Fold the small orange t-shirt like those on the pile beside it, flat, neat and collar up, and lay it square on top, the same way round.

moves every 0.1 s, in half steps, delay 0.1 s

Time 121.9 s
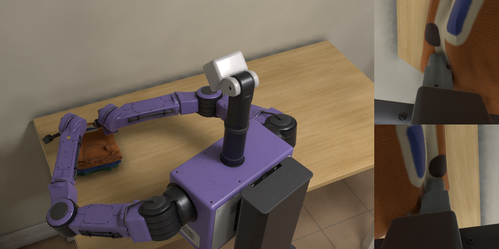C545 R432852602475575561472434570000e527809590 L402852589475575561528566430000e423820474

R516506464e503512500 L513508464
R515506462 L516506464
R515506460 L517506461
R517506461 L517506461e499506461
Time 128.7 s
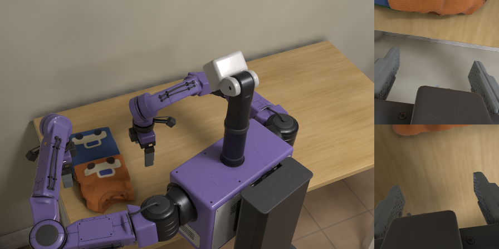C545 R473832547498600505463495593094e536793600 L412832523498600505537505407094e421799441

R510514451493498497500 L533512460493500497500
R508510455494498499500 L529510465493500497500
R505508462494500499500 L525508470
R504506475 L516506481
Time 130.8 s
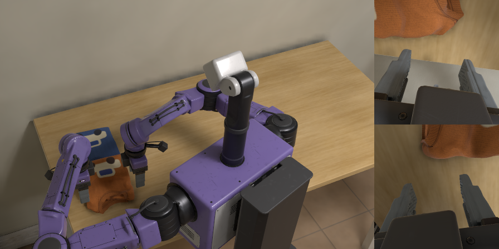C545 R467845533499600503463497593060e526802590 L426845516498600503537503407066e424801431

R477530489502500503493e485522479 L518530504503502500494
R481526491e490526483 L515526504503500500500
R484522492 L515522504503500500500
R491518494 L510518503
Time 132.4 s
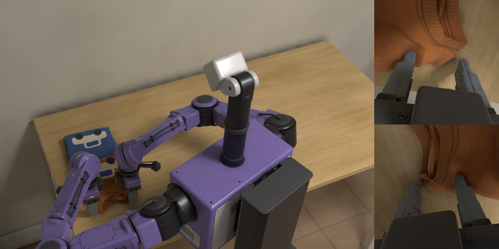C545 R462864530498600505463494593047e524815585 L430865517498600505537506407055e425805431

R501520502 L500518500
L500512500
R500506500
R500504500502500499500
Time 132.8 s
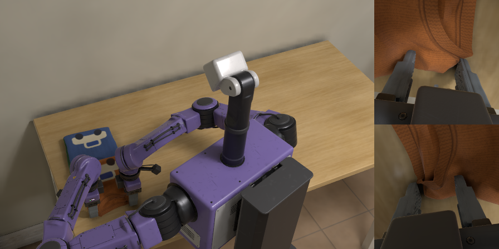C545 R462868530497600505463494593047e525817584 L430867517497600506537507407055e425806431

hold
hold
R500504503502500499494 L500506503500500500494
R498504504503500500490 L498506504504500502490
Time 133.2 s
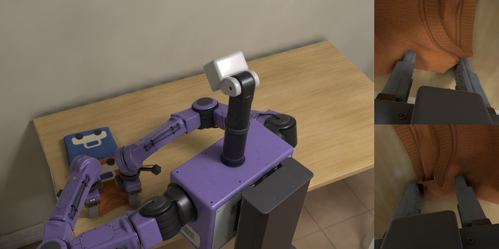C545 R462868530497600506463493593047e524817584 L430867517497600507537507407055e425806430

R497504507504500502500 L497506507
R496504508504500502495 L497506507504500502492
L496506508503500500500
R496504508503500500495 L496506508503500500495
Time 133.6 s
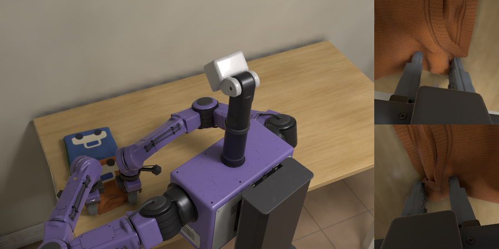C545 R462868530496600508463491592032e524816584 L430867518496600509537510408037e425806430

R496504508506500501500 L494506509504500502500
R496504508506500501495 L494506509504500502494
R497504510506500501500 L494506509504500502500
R497504510506500501495 L496506508506500501495
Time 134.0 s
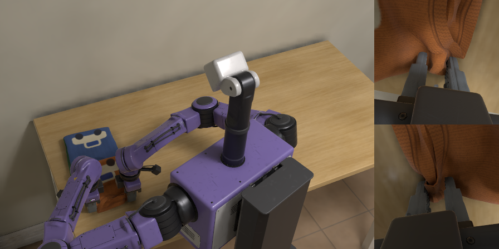C545 R461868531495599510463489592023e524815584 L430867519495599512537512408027e425806430

R497504510507500503500 L496506508507500503500
R496504508507500503495 L496504508508500504494
R496504508510500503500 L494504509511500505500
R496504508510500503495e497500495 L494504509512500506494
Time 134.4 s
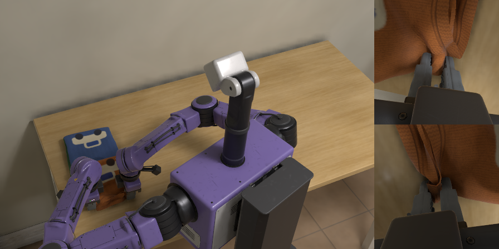C545 R461867533494599514463485592014e524814584 L429867521494599516536517408017e425806429

R496504508513500505500e495500493 L496504508513500505500
R496504508515500507497 L496504508511500505495
R497504510513500505500 L495504506
L494504509
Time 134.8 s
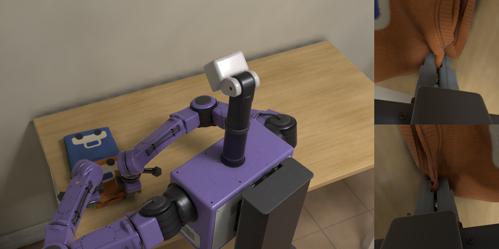C545 R460867534491597521464477590008e523814583 L429867522491597523536524410007e427805426

R497504507
hold
L498504501500498500500
hold
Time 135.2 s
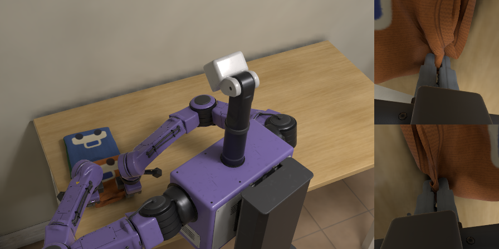C545 R460867534490596524464474590008e522813583 L428867523491597524535526410007e426805427

hold
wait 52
R500500503 L497500502
R500490503e500490500 L497490502e500492500
R500474503e500474500 L498474501e500476500
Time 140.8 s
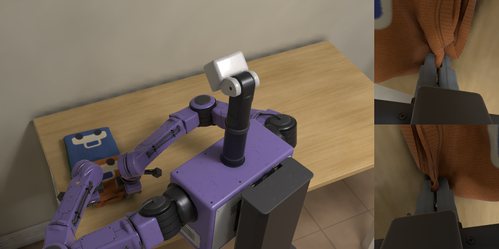C545 R460867534490596524464474590007e522813583 L428867523491597524536526410007e426805427

R500456500e500456500 L498456501e502460499
R502440499e498442501 L500440500e502448499
R502438499e498438501 L500438500e502444499
R500440500e500440500 L500440500e502442499
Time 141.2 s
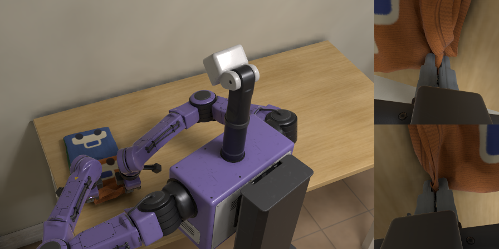C545 R460861535490597524464474590007e522806583 L428861523491597524536526410007e426800427

R500444500e500442500 L500444500e500442500
R500444500e500444500 L500444500e500442500
R500444500e500444500 L500444500e500444500
R500444500e500446500 L500444500e502444499
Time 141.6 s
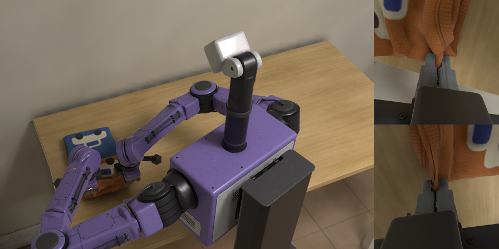C545 R460850535490597524464474590007e522796583 L428850523491597524536526410007e426789427

R500444500e500444500 L500444500e502444499
R500450500e500448500 L500450500e500444500
R501460502e502456499 L500460500e500450500
hold
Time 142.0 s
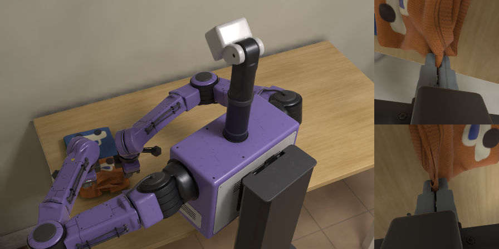C545 R460841535490597524464474590007e522786583 L428841523491597524536526410007e426780427

hold
L500498500
R500498500
hold
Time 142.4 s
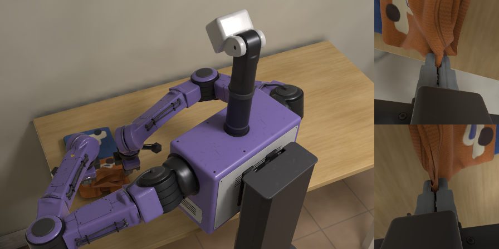C545 R460838535490597524464474590007e523783583 L428838523491597524536526410007e426776427

hold
R502496499
R500488500 L500488500
R501476502499500498500 L500478500501502502500
R500466503 L498466501
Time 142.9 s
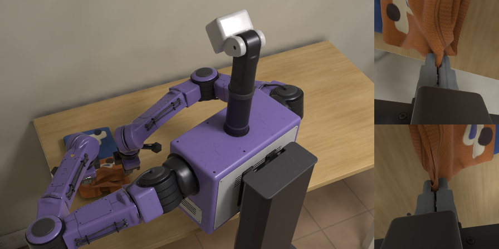C545 R460837535490596524464474590007e522783583 L428837523491597524536526410007e426776427

R501462504 L497462502498500501500
R500458507e500476507 L496458505
R499454508499502498500e499476506 L497454507
R498450511e499472506 L496450508499500498500
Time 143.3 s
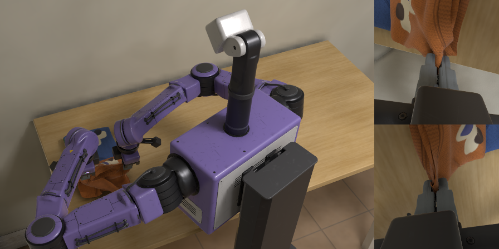C545 R460831535491597524464475590007e522779584 L427831523490597524536526410007e426774427

R497446510497500500500e499468506 L496446508
R500442510e500462507 L495442506
R500440510e503464508 L495440506
R500436510e501460504 L496436508e493490515
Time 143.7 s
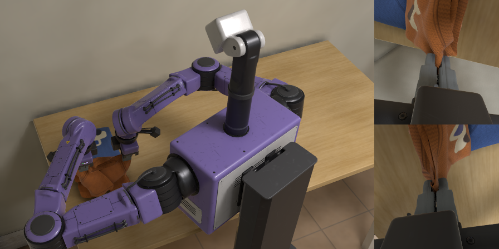C545 R459822537491597522464476590007e522773585 L427822525491597523536525410007e425773428

R498432511 L494432509
R498432511 L495432511
R496428512e504450502 L493428510
R496428512e500456497 L495428511
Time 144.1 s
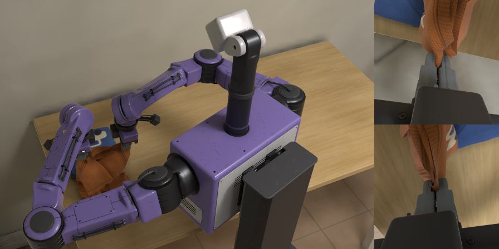C545 R459811539491597522464476590007e523766586 L426811526491597523536525410007e424771431

R498426514e503454498 L494426509
R498426514e506450498 L495426511
R498426514e508448497 L495426511
R496426512e504452492 L495426511
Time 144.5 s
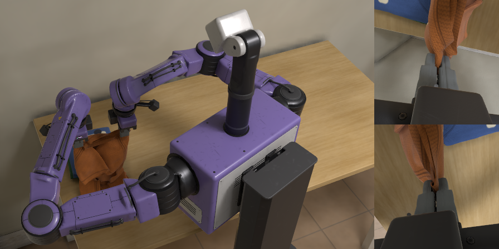C545 R458798541491597522464476590007e523758586 L425798528491597523536525410007e422769435

R496426512e506452491 L494426509
R496428512e505454489 L495428511
R498430511e506454488 L494430509
R499432508e505456487 L495432511
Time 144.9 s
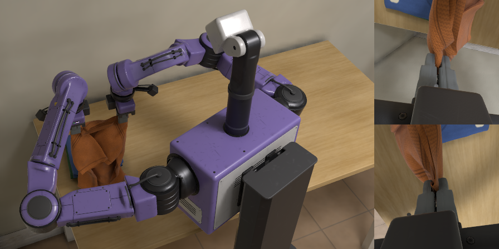C545 R458785543491597522464476590007e525749585 L424785529491597523536525410007e421765440

R499434508502502499500e507458485 L497436510
R497438507e504460482 L499438508
R497442507e508460484 L497442507501500502500
R497446507503500500500e513456484 L496444505
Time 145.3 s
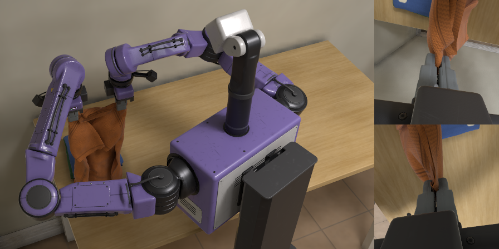C545 R457774545491597523464476590007e526742583 L423774531491597523536525410007e420760445

R499448508e516452484 L497448507
R499450508e514456482 L497452507
R499454506 L499456506501500502500
R499460506 L498460504
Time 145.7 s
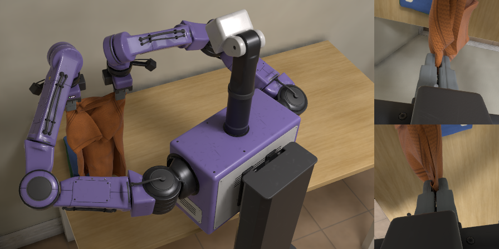C545 R457765546491597524464475590007e528734580 L423765532491597524536525410007e420755448

R500466503 L498466504
R500478503 L498476501
R501488502
hold
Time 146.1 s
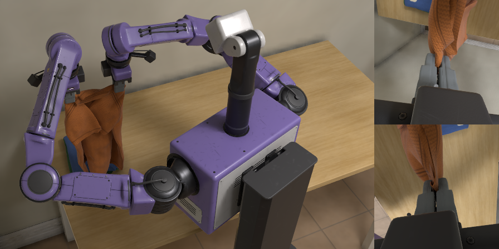C545 R456758546491597524464475590007e529730577 L423758533490597524536526410007e420752450

hold
hold
L500500500
hold
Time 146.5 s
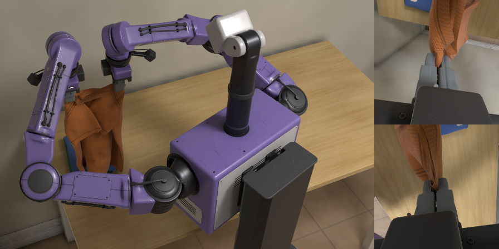C545 R456758546491597524464475590007e529730577 L423758533490597524536526410007e420751450

hold
hold
hold
hold
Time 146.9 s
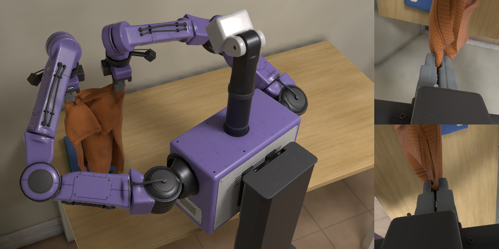C545 R456758546491597524464475590007e529730577 L423758533490597524536526410007e420752450

hold
hold
hold
hold
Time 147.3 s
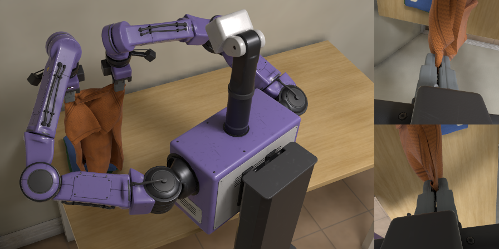C545 R456758546491597524464475590007e529730577 L423758533490597524536526410007e420752450

hold
hold
hold
hold
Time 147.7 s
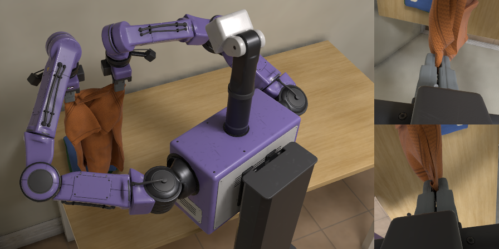C545 R456758546491597524464475590007e529730577 L423758533490597524536526410007e420752450

hold
B499500500
B491500500
B477500500
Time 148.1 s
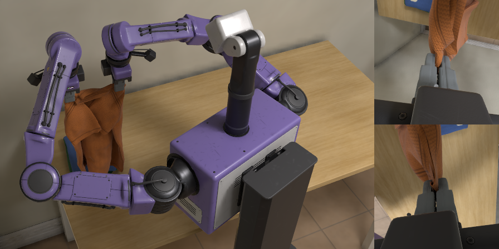C545 R456758546491597524464475590007e529730577 L423758533490597524536526410007e420752450

R507498495501500502500 B462500500
B450500501
B444500501
B443500501
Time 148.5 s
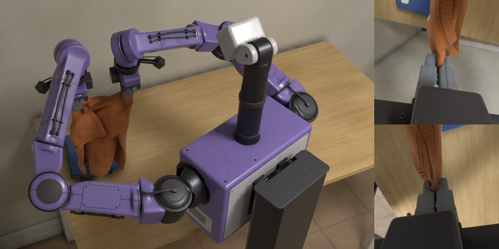C545 R465758537491597524464475590007e538730567 L431759523490597524536526410007e430752440

B449500500
B461500500
B476500500
hold
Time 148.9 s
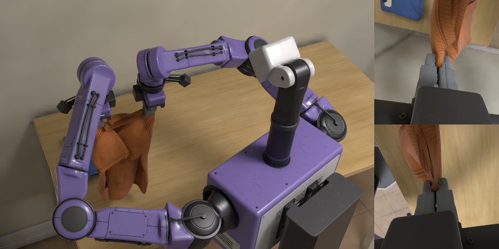C545 R481758520490596524464474590007e553730551 L447758506490596524536527410007e444752425

hold
hold
hold
hold
